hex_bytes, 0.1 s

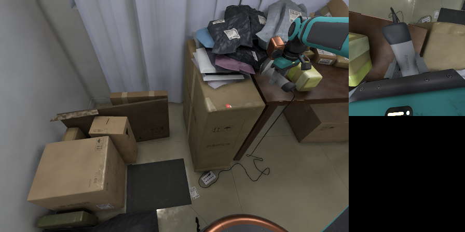R 453 526 609, 0 100 0, -89 0 -46, 40. Camera 1335, -1 79 61, 100 1 0

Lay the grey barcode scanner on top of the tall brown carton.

7F38587D28007FD735FEF
